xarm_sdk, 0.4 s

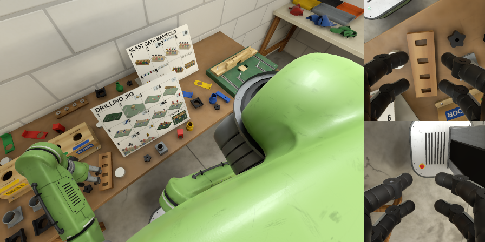R 117 -56 130, 0 0 -100, -100 0 0, 25, tips 19 -20 147, 18 20 147, -18 20 147, -18 -20 147. L 402 176 155, 0 0 -100, 50 87 0, 36, tips 18 26 146, 18 -26 146, -18 -26 147, -18 26 146. Base. Camera 83 -40 815, 40 -31 -86, -61 -79 0
right.set_servo_cartesian([116.7, -55.7, 129.6, -179.8, -0.1, -90.1])
right.set_gripper_position(165)
right.move_thumb(18.6, -20.5, 147.0)
right.move_index(18.4, 20.1, 146.9)
right.move_middle(-18.4, 19.8, 146.7)
right.move_ring(-18.4, -19.9, 146.8)
left.set_servo_cartesian([402.1, 175.8, 154.9, 179.9, -0.1, 150.0])
left.set_gripper_position(240)
left.move_thumb(18.4, 25.8, 146.4)
left.move_index(18.4, -25.8, 146.4)
left.move_middle(-18.4, -25.9, 146.6)
left.move_ring(-18.4, 26.0, 146.4)
base.move(0.0, 0.0, 0.0)

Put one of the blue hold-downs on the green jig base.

right.set_servo_cartesian([117.1, -55.7, 129.5, -179.9, 0.0, -90.1])
right.set_gripper_position(166)
right.move_index(18.4, 20.2, 146.9)
right.move_middle(-18.4, 20.6, 146.7)
right.move_ring(-18.4, -20.0, 146.7)
left.set_servo_cartesian([402.5, 175.7, 154.8, 179.8, -0.2, 150.0])
left.set_gripper_position(241)
left.move_thumb(18.4, 25.9, 146.4)
left.move_index(18.4, -25.9, 146.4)
left.move_middle(-18.4, -26.0, 146.5)
left.move_ring(-18.4, 26.5, 146.4)
base.move(-4.6, 68.2, 0.0)
